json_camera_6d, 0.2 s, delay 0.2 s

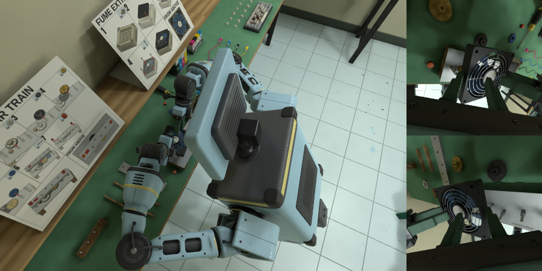R -110 -27 1098, -17 86 48, 25 -43 87, 42. L -139 54 1053, 16 -4 99, 25 -96 -8, 42. Base. Camera 1892, 0 -48 -88
{"right": {"position": [-0.110, -0.027, 1.098], "rotation": [-0.953, -0.269, 0.139, 0.248, -0.430, 0.868], "gripper": 0.042}, "left": {"position": [-0.139, 0.054, 1.053], "rotation": [-0.955, -0.261, 0.144, 0.252, -0.965, -0.078], "gripper": 0.042}, "base": [0.000, 0.000, 0.000]}

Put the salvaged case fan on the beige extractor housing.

{"right": {"position": [-0.112, -0.023, 1.095], "rotation": [-0.953, -0.270, 0.137, 0.242, -0.411, 0.879], "gripper": 0.040}, "left": {"position": [-0.137, 0.049, 1.055], "rotation": [-0.954, -0.264, 0.146, 0.251, -0.963, -0.101], "gripper": 0.040}, "base": [-0.001, -0.016, -0.011]}
